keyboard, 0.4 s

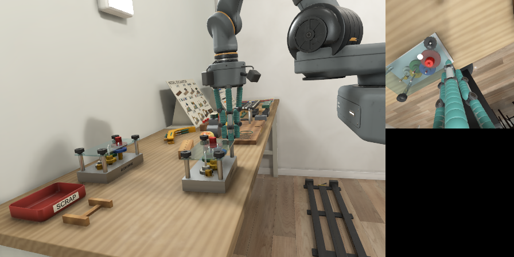R 95 164 714, 0 100 0, 12 0 99, 25. Base. Camera 1062, -2 19 98, 100 8 0

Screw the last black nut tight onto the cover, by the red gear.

> e46 x25
